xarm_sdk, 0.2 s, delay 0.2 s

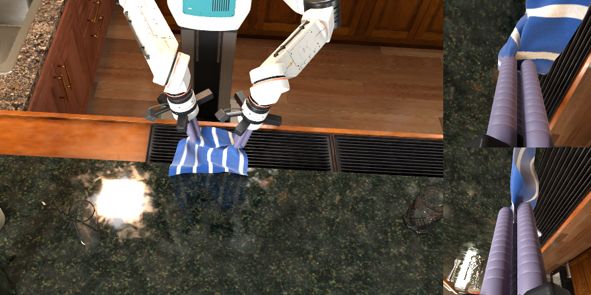R 779 -12 200, 2 22 -97, -50 -84 -20, 8. L 769 113 171, 2 -22 -97, -87 -49 10, 8. Camera 1596 33 1218, -61 2 -79, -3 100 5
right.set_servo_cartesian([778.6, -12.1, 200.4, -168.2, 5.5, -29.4])
right.set_gripper_position(61)
left.set_servo_cartesian([769.1, 112.6, 171.2, 174.4, -11.7, -59.2])
left.set_gripper_position(60)

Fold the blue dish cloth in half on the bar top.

right.set_servo_cartesian([826.4, -11.4, 178.7, -163.2, -1.7, -31.4])
right.set_gripper_position(32)
left.set_servo_cartesian([810.6, 112.7, 152.3, 182.0, -16.9, -58.9])
left.set_gripper_position(30)
